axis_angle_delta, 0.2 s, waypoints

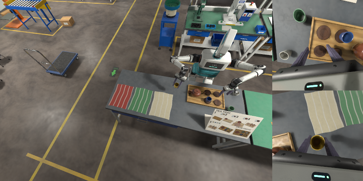R 519 -419 966, 34 -15 -93, -40 -92 1, 57. L 480 146 923, 1 0 -100, 32 -95 0, 79. Base. Camera 1430 -566 2284, -48 -21 -85, -28 96 -8

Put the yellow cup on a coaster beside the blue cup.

right position: 0.4 4.3 0.0; rotation: 0.05 0.03 1.00 5.1; gripper: 4.0
left position: -2.1 4.0 0.3; rotation: 0.02 0.21 0.98 3.6; gripper: 8.2
base: 0.0 0.0 0.0
